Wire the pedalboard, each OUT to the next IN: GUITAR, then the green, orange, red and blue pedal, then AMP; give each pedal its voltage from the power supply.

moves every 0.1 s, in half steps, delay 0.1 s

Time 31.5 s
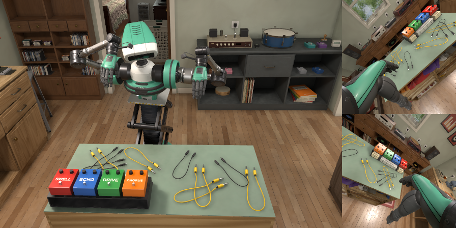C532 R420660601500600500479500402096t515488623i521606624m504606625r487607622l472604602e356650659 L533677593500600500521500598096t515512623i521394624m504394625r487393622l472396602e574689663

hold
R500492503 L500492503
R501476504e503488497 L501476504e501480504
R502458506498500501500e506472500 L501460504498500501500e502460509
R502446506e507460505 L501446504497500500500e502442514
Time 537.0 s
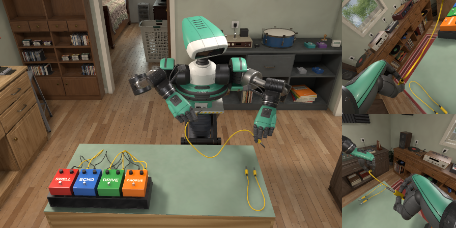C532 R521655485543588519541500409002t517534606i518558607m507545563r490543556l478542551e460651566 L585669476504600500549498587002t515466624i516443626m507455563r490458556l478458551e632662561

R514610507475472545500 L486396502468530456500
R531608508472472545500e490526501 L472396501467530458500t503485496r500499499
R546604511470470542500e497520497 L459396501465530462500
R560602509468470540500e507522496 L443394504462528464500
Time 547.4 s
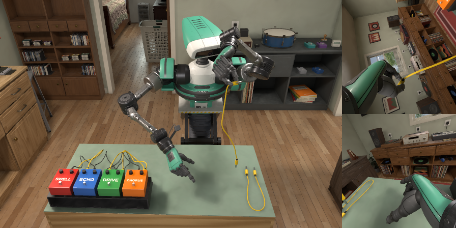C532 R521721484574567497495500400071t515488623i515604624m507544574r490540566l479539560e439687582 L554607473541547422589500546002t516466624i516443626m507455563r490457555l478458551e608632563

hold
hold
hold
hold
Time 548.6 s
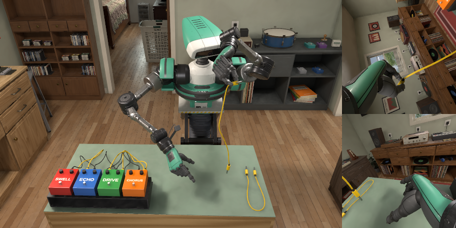C532 R521721484574567497495500400071t515488623i515604624m507544574r490540566l479539560e439687582 L554607473541547422589500546002t516466624i516443626m507455563r490457555l478458551e608632563

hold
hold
Lt501485495
hold
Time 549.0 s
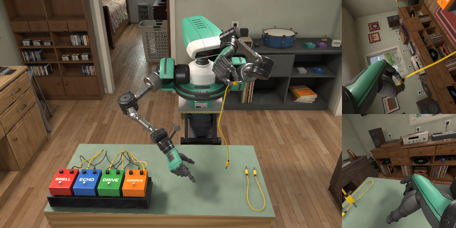C532 R521721484574567497495500400071t515488623i515604624m507544574r490540566l479539560e439687582 L554607473541547422589500546002t516466624i516443626m507455563r490457555l478458551e608632563

hold
hold
hold
hold
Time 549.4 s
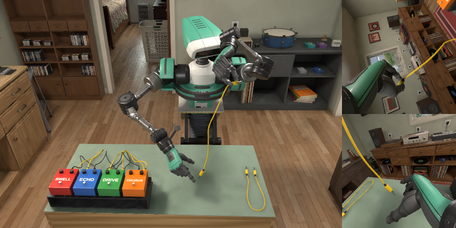C532 R521721484574567497495500400071t515488623i515604624m507544574r490540566l479539560e439687582 L554607473541547422589500546002t516466624i516443626m507455563r490457555l478458551e608632563

hold
hold
hold
hold
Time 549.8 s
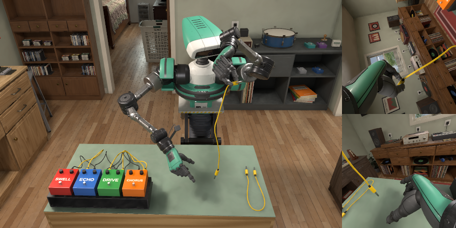C532 R521721484574567497495500400071t515488623i515604624m507544574r490540566l479539560e439687582 L554607473541547422589500546002t516466624i516443626m507455563r490457555l478458551e608632563

hold
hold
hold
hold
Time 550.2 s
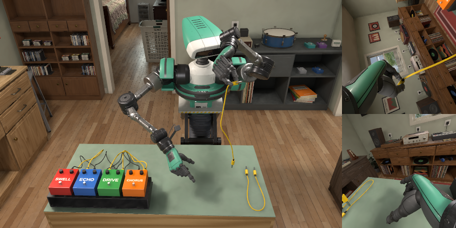C532 R521721484574567497495500400071t515488623i515604624m507544574r490540566l479539560e439687582 L554607473541547422589500546002t516466624i516443626m507455563r490457555l478458551e608632563

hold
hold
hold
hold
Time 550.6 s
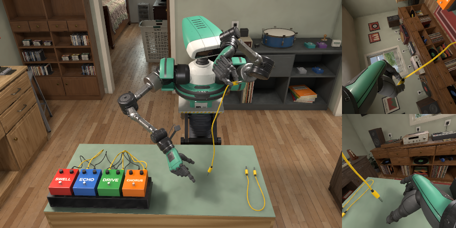C532 R521721484574567497495500400071t515488623i515604624m507544574r490540566l479539560e439687582 L554607473541547422589500546002t516466624i516443626m507455563r490457555l478458551e608632563

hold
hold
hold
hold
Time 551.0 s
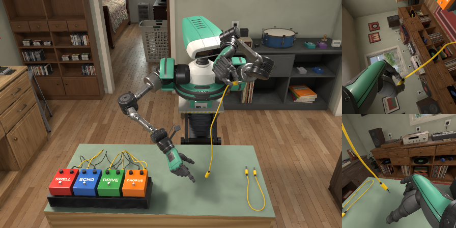C532 R521721484574567497495500400071t515488623i515604624m507544574r490540566l479539560e439687582 L554607473541547422589500546002t516466624i516443626m507455563r490457555l478458551e608632563

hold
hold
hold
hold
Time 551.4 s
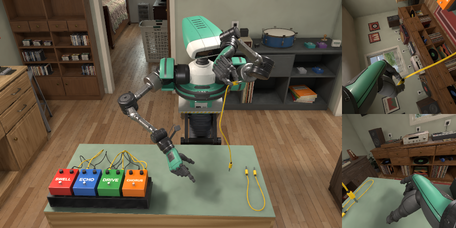C532 R521721484574567497495500400071t515488623i515604624m507544574r490540566l479539560e439687582 L554607473541547422589500546002t516466624i516443626m507455563r490457555l478458551e608632563

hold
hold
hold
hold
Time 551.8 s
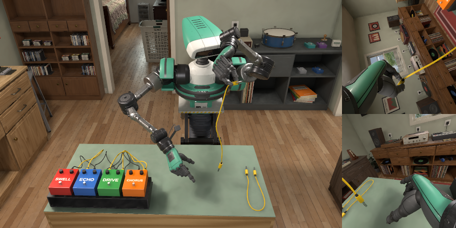C532 R521721484574567497495500400071t515488623i515604624m507544574r490540566l479539560e439687582 L554607473541547422589500546002t516466624i516443626m507455563r490457555l478458551e608632563

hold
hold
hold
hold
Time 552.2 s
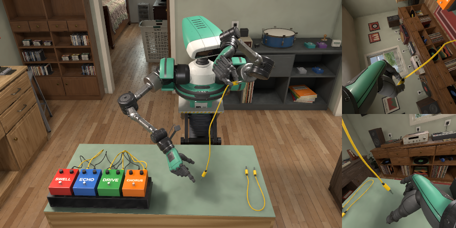C532 R521721484574567497495500400071t515488623i515604624m507544574r490540566l479539560e439687582 L554607473541547422589500546002t516466624i516443626m507455563r490457555l478458551e608632563

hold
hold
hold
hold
